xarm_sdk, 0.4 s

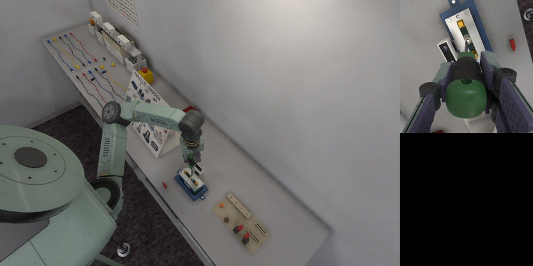R 576 -90 252, 0 0 -100, -86 51 -1, 30. Base. Camera 232 -424 1094, 45 39 -81, 68 -73 3
arm.set_servo_cartesian([576.2, -90.2, 252.1, -179.6, -0.1, -120.7])
arm.set_gripper_position(215)
base.move(0.0, 0.0, 0.0)

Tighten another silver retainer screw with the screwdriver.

arm.set_servo_cartesian([561.3, -31.9, 252.3, -179.9, 0.0, -110.5])
arm.set_gripper_position(2)
base.move(0.0, 0.1, 0.0)
